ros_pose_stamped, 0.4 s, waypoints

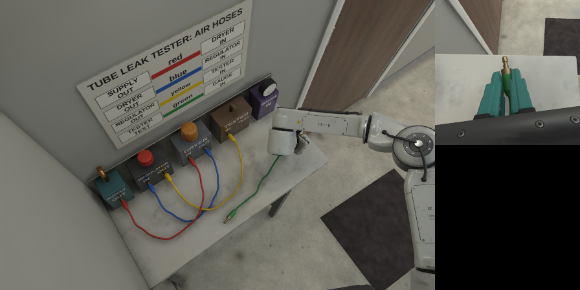R 888 -196 55, 12 -63 -76, -98 -19 1, 14. Camera 626 328 1041, 37 -25 -90, -58 -82 -1
pose: {position: {x: 0.8879, y: -0.1961, z: 0.0545}, orientation: {x: 0.727, y: -0.595, z: 0.263, w: 0.221}}
gripper: {position: 0.0142}

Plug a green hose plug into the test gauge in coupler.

pose: {position: {x: 0.9686, y: -0.1940, z: 0.0594}, orientation: {x: 0.848, y: -0.404, z: 0.310, w: 0.146}}
gripper: {position: 0.0003}
